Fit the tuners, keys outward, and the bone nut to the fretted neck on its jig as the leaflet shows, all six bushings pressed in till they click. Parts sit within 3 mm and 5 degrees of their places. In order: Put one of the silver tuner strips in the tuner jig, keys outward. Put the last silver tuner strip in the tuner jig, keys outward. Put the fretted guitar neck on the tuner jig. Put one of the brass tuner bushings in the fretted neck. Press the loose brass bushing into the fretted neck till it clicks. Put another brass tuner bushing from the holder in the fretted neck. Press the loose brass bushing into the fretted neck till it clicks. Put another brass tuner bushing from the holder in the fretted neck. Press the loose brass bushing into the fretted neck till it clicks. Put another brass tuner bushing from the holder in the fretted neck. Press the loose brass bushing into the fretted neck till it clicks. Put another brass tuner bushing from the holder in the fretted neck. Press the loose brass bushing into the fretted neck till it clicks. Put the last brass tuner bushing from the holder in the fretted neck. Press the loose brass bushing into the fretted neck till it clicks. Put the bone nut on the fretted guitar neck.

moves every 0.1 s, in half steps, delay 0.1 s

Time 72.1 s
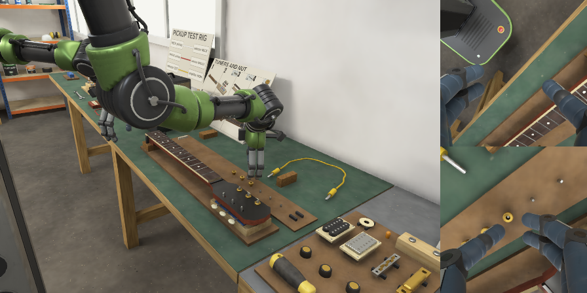C525 R528612451500600498508498400019t500482646i512518647m488517647e467533378 L429588469501600500535500594065t500542645i512459647m488459647e339518468

R499514502
hold
hold
R499504496502500500500
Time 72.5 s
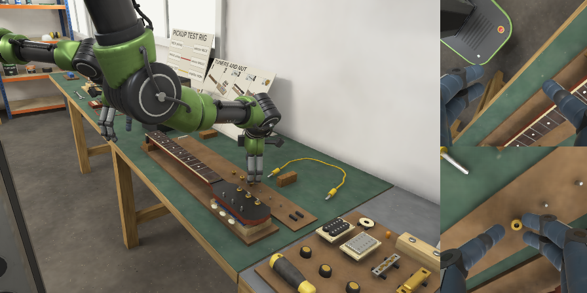C525 R527616453500600499508499400019t500482646i512518647m488517647e469533380 L429588469501600500535500594065t500542645i512459647m488459647e339517469

R499508496
R499514494
R499514496502500500500
R499512496
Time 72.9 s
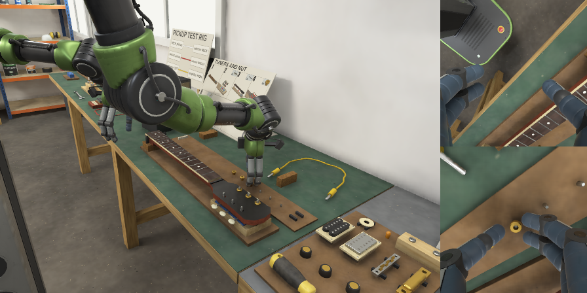C525 R527618452500600500508500400019t500482646i512518647m488517647e469533380 L429588469501600500535500594065t500542645i512459647m488459647e339518468

R500508498
hold
R500502498
hold
